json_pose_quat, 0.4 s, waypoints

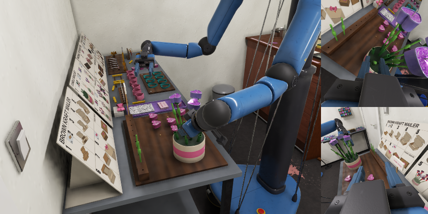R 594 -235 253, 42 86 -29, 90 -44 0, 57. L 581 187 176, 5 -75 -66, -93 -27 24, 26. Base. Camera 899 829 660, -30 -83 -48, -93 37 -6
{"right": {"position": [0.594, -0.235, 0.253], "rotation": [0.316, -0.682, -0.424, -0.505], "gripper": 0.057}, "left": {"position": [0.581, 0.187, 0.176], "rotation": [0.328, 0.757, -0.506, 0.251], "gripper": 0.026}, "base": [0.000, 0.000, 0.000]}

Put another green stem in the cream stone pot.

{"left": {"position": [0.580, 0.226, 0.206], "rotation": [0.323, 0.758, -0.508, 0.251]}}
